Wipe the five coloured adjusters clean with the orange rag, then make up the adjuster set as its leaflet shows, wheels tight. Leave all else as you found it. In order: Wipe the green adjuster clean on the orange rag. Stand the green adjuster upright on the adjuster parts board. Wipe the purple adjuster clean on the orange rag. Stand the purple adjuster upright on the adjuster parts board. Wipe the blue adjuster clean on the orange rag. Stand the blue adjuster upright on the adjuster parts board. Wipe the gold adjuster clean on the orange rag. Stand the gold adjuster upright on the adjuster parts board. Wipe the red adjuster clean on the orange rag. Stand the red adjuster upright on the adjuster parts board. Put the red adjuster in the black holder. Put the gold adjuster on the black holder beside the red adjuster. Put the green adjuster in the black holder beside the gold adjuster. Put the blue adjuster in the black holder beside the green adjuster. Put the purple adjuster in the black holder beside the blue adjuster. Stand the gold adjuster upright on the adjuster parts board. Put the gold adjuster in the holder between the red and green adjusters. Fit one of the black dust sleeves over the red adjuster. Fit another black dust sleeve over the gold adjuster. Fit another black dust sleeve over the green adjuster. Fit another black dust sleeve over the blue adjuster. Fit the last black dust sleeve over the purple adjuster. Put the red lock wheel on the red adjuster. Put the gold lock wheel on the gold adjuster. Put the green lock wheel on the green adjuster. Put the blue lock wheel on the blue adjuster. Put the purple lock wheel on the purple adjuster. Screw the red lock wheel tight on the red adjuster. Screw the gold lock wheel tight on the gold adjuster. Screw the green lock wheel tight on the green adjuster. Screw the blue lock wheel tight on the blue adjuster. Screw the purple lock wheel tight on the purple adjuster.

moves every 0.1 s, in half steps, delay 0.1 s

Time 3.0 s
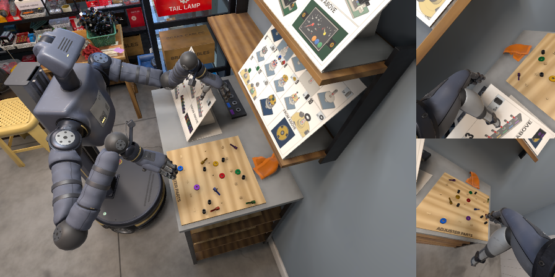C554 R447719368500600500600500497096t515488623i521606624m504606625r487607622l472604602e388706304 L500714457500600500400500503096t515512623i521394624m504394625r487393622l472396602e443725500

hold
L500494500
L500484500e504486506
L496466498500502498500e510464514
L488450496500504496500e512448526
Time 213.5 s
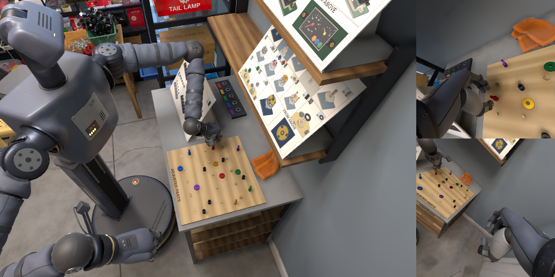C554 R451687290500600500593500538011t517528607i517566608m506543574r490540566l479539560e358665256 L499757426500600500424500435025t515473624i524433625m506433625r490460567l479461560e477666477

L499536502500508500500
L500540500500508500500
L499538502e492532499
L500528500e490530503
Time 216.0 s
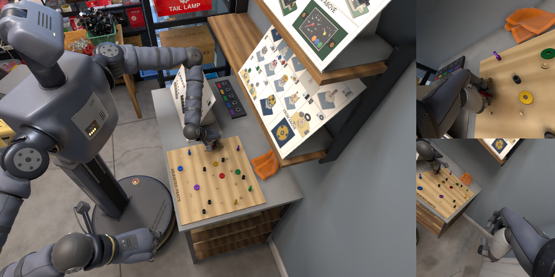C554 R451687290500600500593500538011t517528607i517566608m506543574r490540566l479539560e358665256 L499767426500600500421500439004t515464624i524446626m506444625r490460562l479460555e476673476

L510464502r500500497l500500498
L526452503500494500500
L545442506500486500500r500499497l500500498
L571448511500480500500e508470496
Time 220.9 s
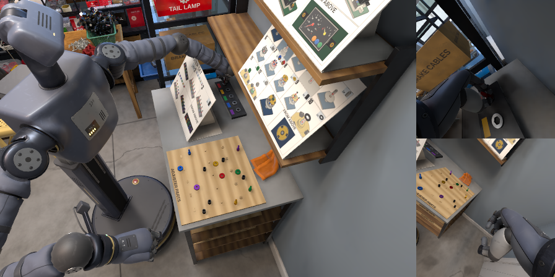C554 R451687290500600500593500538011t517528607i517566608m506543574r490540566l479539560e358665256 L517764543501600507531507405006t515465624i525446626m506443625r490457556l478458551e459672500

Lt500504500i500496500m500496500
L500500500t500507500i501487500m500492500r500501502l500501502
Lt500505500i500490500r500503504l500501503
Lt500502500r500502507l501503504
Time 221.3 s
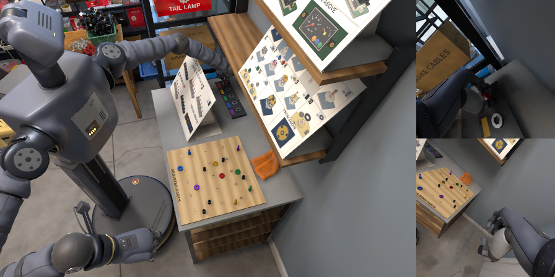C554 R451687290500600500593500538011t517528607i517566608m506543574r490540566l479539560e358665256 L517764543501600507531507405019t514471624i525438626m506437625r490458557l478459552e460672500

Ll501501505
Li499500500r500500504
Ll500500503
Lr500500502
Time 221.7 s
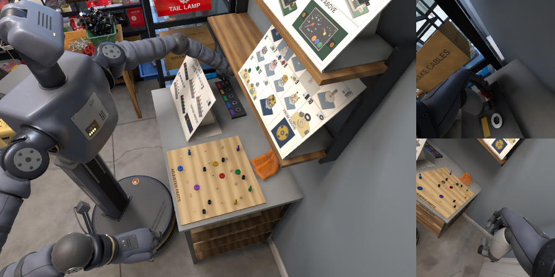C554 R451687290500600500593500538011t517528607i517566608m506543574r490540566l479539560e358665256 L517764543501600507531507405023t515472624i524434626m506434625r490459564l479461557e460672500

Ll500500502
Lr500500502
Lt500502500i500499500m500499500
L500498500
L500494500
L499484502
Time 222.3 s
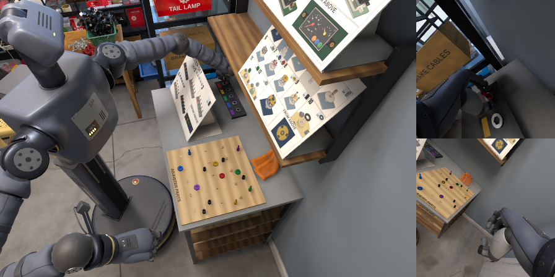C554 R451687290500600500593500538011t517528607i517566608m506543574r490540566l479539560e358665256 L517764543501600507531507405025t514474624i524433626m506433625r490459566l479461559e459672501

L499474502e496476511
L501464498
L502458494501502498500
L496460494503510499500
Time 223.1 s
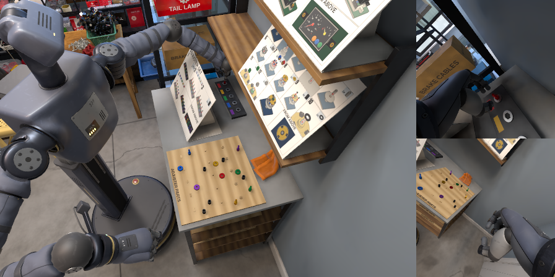C554 R451687290500600500593500538011t517528607i517566608m506543574r490540566l479539560e358665256 L517751536504599510512509401026t514474624i524433626m506433625r490459566l479461559e451661510

L536498385499532502500
L542500373499532504500e533500474
L542500373497530503500e540502468
L542502373496530505500e545504459
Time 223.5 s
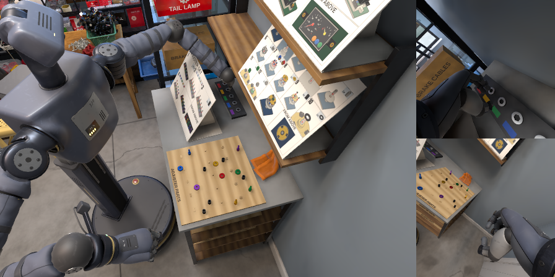C554 R451687290500600500593500538011t517528607i517566608m506543574r490540566l479539560e359665255 L525751510504600509489509401026t514474624i524433626m506433625r490459566l479461559e457661505

L542502373496530505500e547506453
L545500372497530503500e546506449
L543500371497532503500e549508443
L544502369497534503500
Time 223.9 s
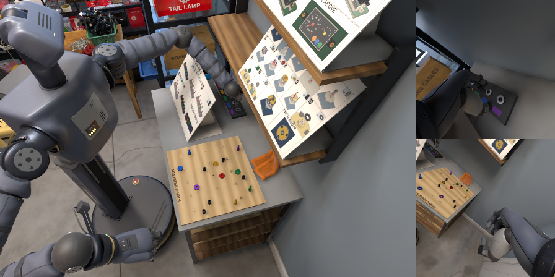C554 R451687290500600500593500538011t517528607i517566608m506543574r490540566l479539560e359665256 L534751483502600506467506406026t514474624i524433626m506433625r490459566l479461559e467663494

L541502370497534503500
L536502373497534503500
L532500373497536501500e534506438
L521502373497538501500e532502437
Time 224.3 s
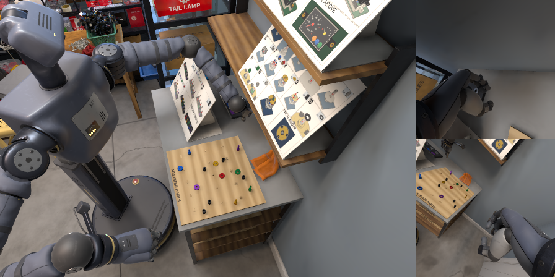C554 R451687290500600500593500538011t517528607i517566608m506543574r490540566l479539560e359665256 L542752455501600503444503417026t514474624i524433626m506433625r490459566l479461559e475665481

L506502374497538501500e524502445
L489502372497540501500e521504450
L479502371497540501500e519502449
L474502373498540499500
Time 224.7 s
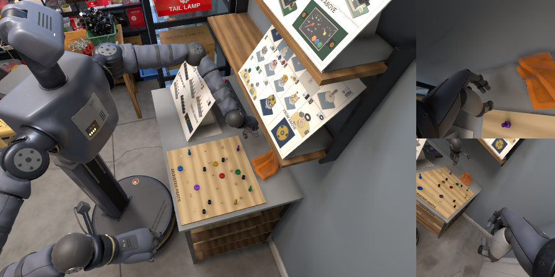C554 R451687290500600500593500538011t517528607i517566608m506543574r490540566l479539560e358665256 L541752428501600502422502437026t514474624i524433626m506433625r490459566l479461559e480665469

L472500374498540499500
L470502374497540501500
L469502376499542502500e512504438
L469502376500542500500e511498436
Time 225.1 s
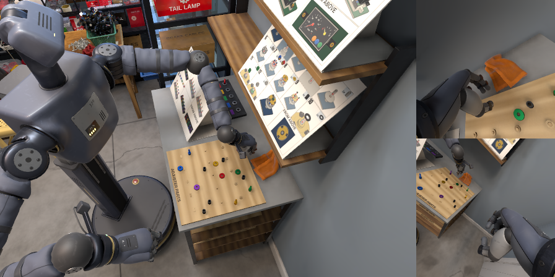C554 R451687290500600500593500538011t517528607i517566608m506543574r490540566l479539560e358665255 L535753401501600501407501463026t514474624i524433626m506433625r490459566l479461559e483667457

L469500376498540499500e508502433
L468500378497540501500e504508431
L469498380499540502500e500506430
L471502387500536500500e496510428
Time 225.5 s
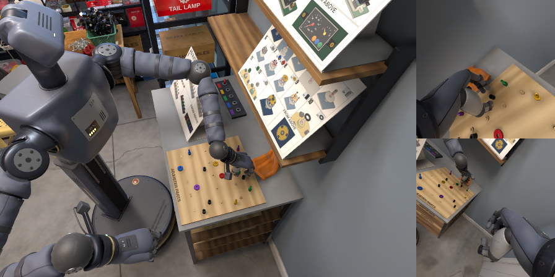C554 R451687290500600500593500538011t517528607i517566608m506543574r490540566l479539560e358665256 L528753374500600500400500492026t514474624i524433626m506433625r490459566l479461559e484668442

L474508397500532500500e493514433
L480512420498526499500e492514446
L486514446498518499500
L493510472500510500500
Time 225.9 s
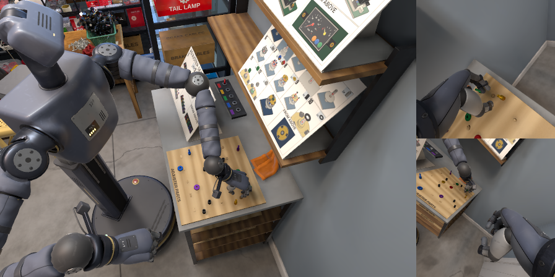C554 R451687290500600500593500538011t517528607i517566608m506543574r490540566l479539560e358665256 L524755357500600500401500512026t514474624i524433626m506433625r490459566l479461559e482670431

L498508489
L499504497498502499500
L500502500
hold
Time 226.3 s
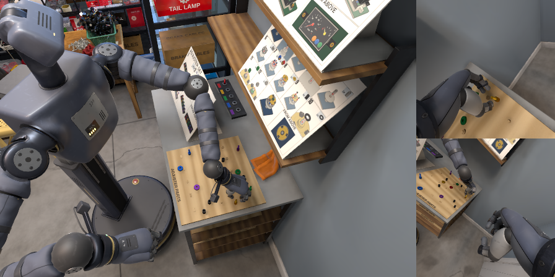C554 R451687290500600500593500538011t517528607i517566608m506543574r490540566l479539560e358665256 L524756355500600500401500514026t514474624i524433626m506433625r490459566l479461559e482671429

hold
L500502500
L497508501499502502500
L497516501
L497528501500504500500
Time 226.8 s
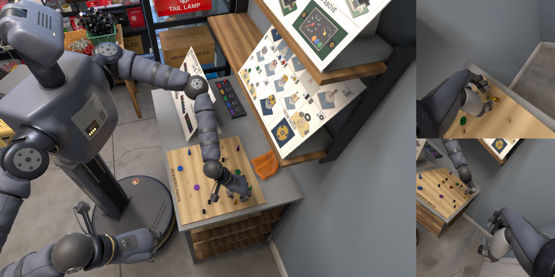C554 R451687290500600500593500538011t517528607i517566608m506543574r490540566l479539560e358665256 L523757355500600500401500515026t514474624i524433626m506433625r490459566l479461559e482672430

L498538499
L498540499
L500536500500502500500
L500524500
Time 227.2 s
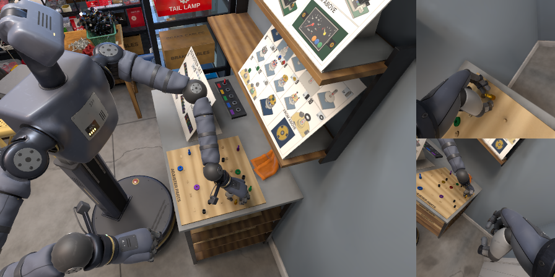C554 R451687290500600500593500538011t517528607i517566608m506543574r490540566l479539560e358665256 L523765355500600500401500516026t514474624i524433626m506433625r490459566l479461559e480678428

L500512500
L499504502
hold
hold
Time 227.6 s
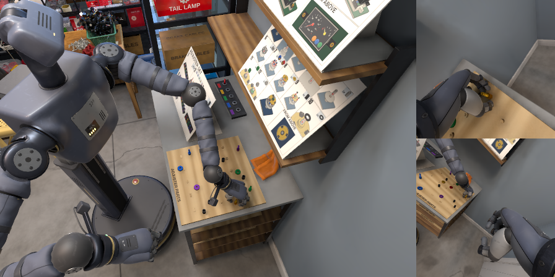C554 R451687290500600500593500538011t517528607i517566608m506543574r490540566l479539560e358665256 L523768355500600500402500517026t514474624i524433626m506433625r490459566l479461559e479679427

L500500500
Lt501497500i500505500m500504500
Lt501496500i500506500
Lm500505500
Lt500497500i500506499m500505500
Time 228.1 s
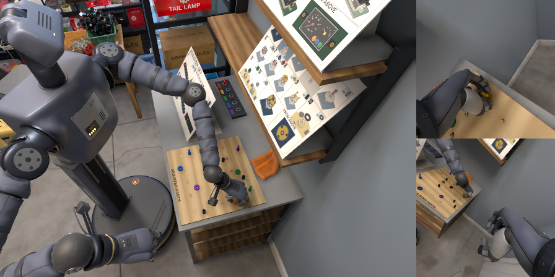C554 R451687290500600500593500538011t517528607i517566608m506543574r490540566l479539560e358665256 L523768355500600500401500517018t515470624i524438626m506437625r490459566l479461559e479679427

Lt500497501i500506500m500505500
Li500505500m500505500
Lt500496500i500505500m500505500
Lt500494500i500506500m500505500
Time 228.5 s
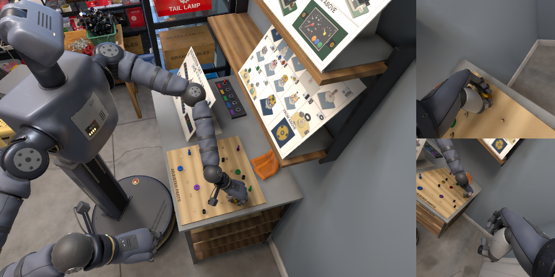C554 R451687290500600500593500538011t517528607i517566608m506543574r490540566l479539560e358665256 L523768355500600500401500517009t515468625i524445626m506443625r490459566l479461559e479679427

Lt500498500m500502500
Lt500495499i499501499m500501499r500500499
Lt501490497i499502498m500503498r500500497l500500498
Lt501487495i499503497m500505497l501500497
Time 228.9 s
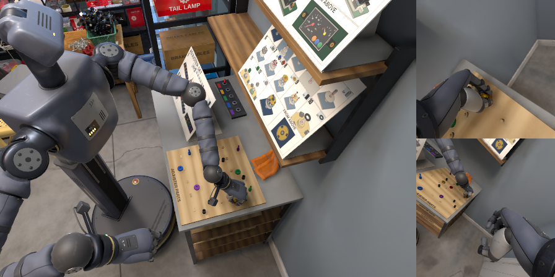C554 R451687290500600500593500538011t517528607i517566608m506543574r490540566l479539560e358665256 L523768355500600500401500517006t515466625i524446626m506443626r490459565l479461559e479679427

Lt501492497i499503498m500504498r500500497
Lt500494498r500500497l501499498
L500496500i498505498l500500498
L499490502r500500497l500500498e506488502
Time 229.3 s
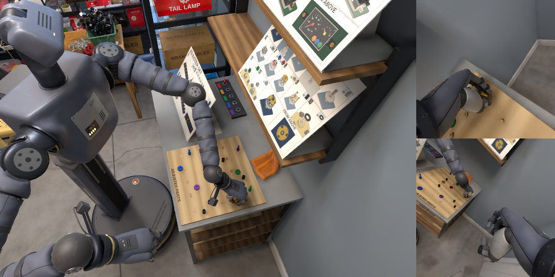C554 R451687290500600500593500538011t517528607i517566608m506543574r490540566l479539560e358665256 L523768355500600500401500517005t515465624i524445625m506444625r490459562l479460556e479679427

L502476507500498500500e510478508
L503460514500494500500i499504499r500500497l500499498e513472517
L507446528500486500500e514466531
L510442548501476498500e515464542
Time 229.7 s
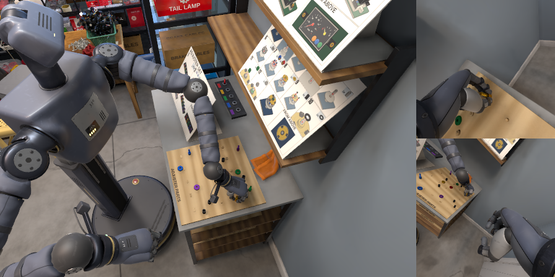C554 R451687290500600500593500538011t517528607i517566608m506543574r490540566l479539560e358665255 L524760358500600500401500512005t515465624i524445625m506444625r491460559l479459553e482673431

L515452574499466497500i499505498r499499498l500499498e513470552
L521468595498458499500t501492498m500504498e510478561
L523484611500452500500t501491498i499506498m500505498e505490562
L525494618500448500500t501490497r500499499e501494562
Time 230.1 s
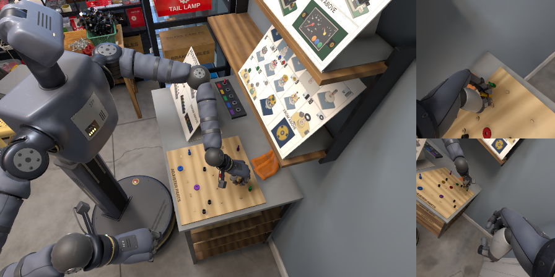C554 R451687290500600500593500538011t517528607i517566608m506543574r490540566l479539560e358665256 L528752377502600499402501483004t515465624i524446625m506444625r490459557l478458551e484668444

L525500622500448500500r500498499e498498557
L525502622502448501500t501490497i498507498m500506497e496498556
L525500622501448503500e495498554
L528498621501448503500e492498550
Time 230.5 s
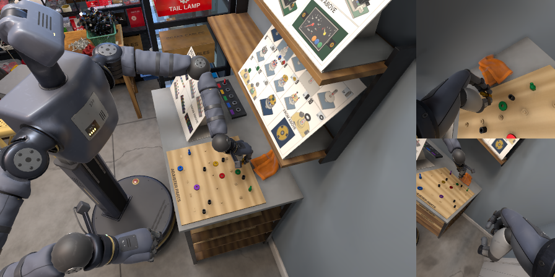C554 R451687290500600500593500538011t517528607i517566608m506543574r490540566l479539560e359665255 L533752403501600500415501447004t515464624i524446626m506444625r490457556l478458551e483668456

L528498621502448501500e488498549
L522500621499450502500e489500547
L512500619499452502500e488496551
L505496621499456502500
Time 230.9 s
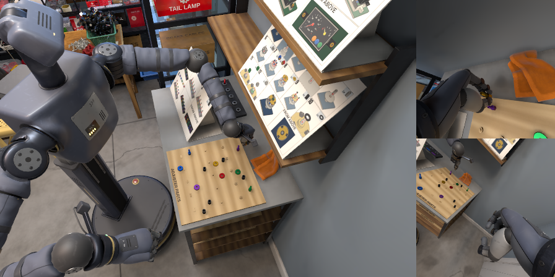C554 R451687290500600500593500538011t517528607i517566608m506543574r490540566l479539560e358665256 L538752429500600500441500420004t515464624i524446626m506444625r490457556l478458551e481667467

L494496621499458502500
L484498624499460502500
L476500623500464500500e469492567
L473502624500466500500e464488568
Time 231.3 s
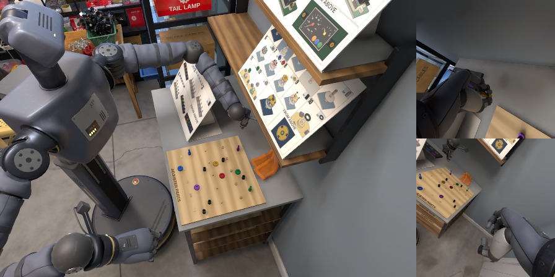C554 R451687290500600500593500538011t517528607i517566608m506543574r490540566l479539560e358665256 L535752455500600499466499406004t515464624i524446626m506444625r490457556l478458551e475666482

L470502623500468500500e464492563
L468504622501470498500e460492562
L468504622501474498500e456492561
L468506622503474499500e460492551
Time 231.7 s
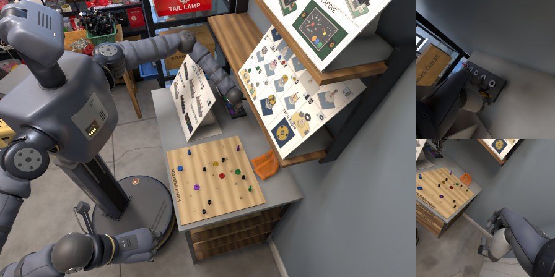C554 R451687290500600500593500538011t517528607i517566608m506543574r490540566l479539560e358665256 L529752481501600499488499401004t515464624i524446626m506444625r490457556l478458551e466664495

L469506625503472499500
L470504623503472497500
L470506621503474497500
L474508616503474499500
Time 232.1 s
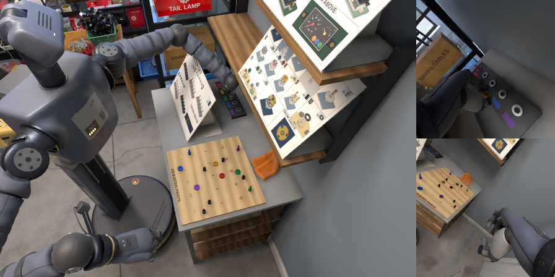C554 R451687290500600500593500538011t517528607i517566608m506543574r490540566l479539560e358665256 L522754508503600501508501400004t515464624i524446626m506444625r490457556l478458551e458663504

L489514607499470502500
L503518591499470504500
L507522562499476504500
L501524537499484502500
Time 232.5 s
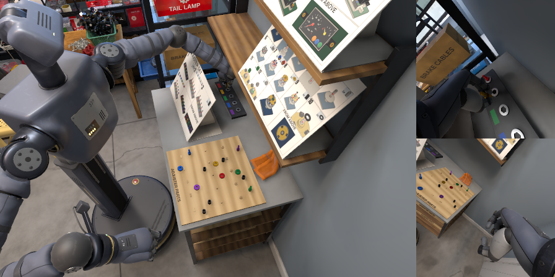C554 R451687290500600500593500538011t517528607i517566608m506543574r490540566l479539560e358665256 L521758527500600500528500404004t515464624i524446626m506444625r490457556l478458551e459667503

L500518517
L498508506500498500500
hold
L500500500
